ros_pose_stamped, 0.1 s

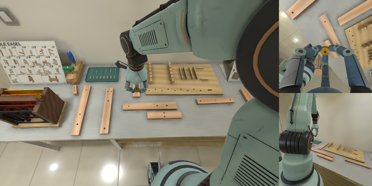R 373 241 268, 0 0 -100, 55 -83 0, 21, tips 0 -19 146, 16 8 147, -16 9 146. Base. Camera 41 214 742, 54 2 -84, 5 -100 0
pose: {position: {x: 0.3728, y: 0.2413, z: 0.2679}, orientation: {x: 0.958, y: 0.288, z: 0.000, w: 0.002}}
gripper: {position: 0.0212}
thumb: {thumb_x: 0.0000, thumb_y: -0.0194, thumb_z: 0.1460}
index: {index_x: 0.0162, index_y: 0.0084, index_z: 0.1465}
middle: {middle_x: -0.0160, middle_y: 0.0086, middle_z: 0.1462}
base: {forward: 0.0000, left: 0.0000, turn_left: 0.000}

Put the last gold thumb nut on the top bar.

pose: {position: {x: 0.3718, y: 0.2403, z: 0.2686}, orientation: {x: 0.958, y: 0.288, z: 0.000, w: 0.001}}
gripper: {position: 0.0064}
thumb: {thumb_x: 0.0000, thumb_y: -0.0129, thumb_z: 0.1432}
index: {index_x: 0.0107, index_y: 0.0035, index_z: 0.1439}
middle: {middle_x: -0.0091, middle_y: 0.0030, middle_z: 0.1425}
base: {forward: -0.0025, left: 0.0316, turn_left: 0.000}
